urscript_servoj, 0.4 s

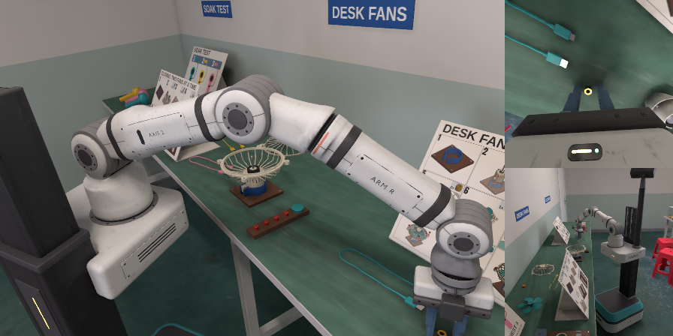R joints 88 69 54 0 58 86, 80 -719 15, 0 0 -100, 11 -99 0, 30. Torso joints 523. Base. Camera -437 -687 603, 75 46 -46, 47 -87 -11
servoj([1.5417, 1.1966, 0.9374, -0.0040, 1.0091, 1.4962])
rq_move(185)
set_torso([0.523])
set_base([0.000, 0.000, 0.0000])

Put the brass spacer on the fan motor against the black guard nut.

servoj([1.5420, 1.1953, 0.9374, -0.0040, 1.0110, 1.4992])
rq_move(254)
set_base([0.000, 0.000, 0.0001])
